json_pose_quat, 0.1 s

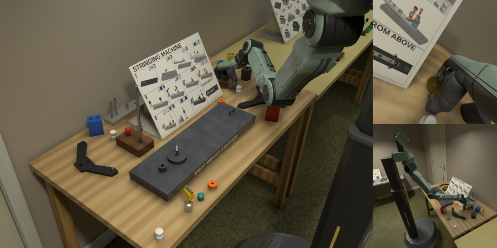R 642 -364 1, 1 0 -100, 100 -9 1, 31, tips 21 21 131, 22 91 132, 8 52 90, -13 48 79. Base. Camera -241 887 895, 54 -60 -59, -74 -67 1
{"arm": {"position": [0.642, -0.364, 0.001], "rotation": [0.003, 0.737, 0.676, 0.002], "gripper": 0.031, "thumb": [0.021, 0.021, 0.131], "index": [0.022, 0.091, 0.132], "middle": [0.008, 0.052, 0.090], "ring": [-0.013, 0.048, 0.079]}, "base": [0.000, 0.000, 0.000]}

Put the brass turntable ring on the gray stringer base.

{"arm": {"position": [0.641, -0.363, -0.002], "rotation": [0.001, 0.737, 0.676, 0.001], "gripper": 0.026, "thumb": [0.022, 0.025, 0.128], "index": [0.022, 0.087, 0.130]}}
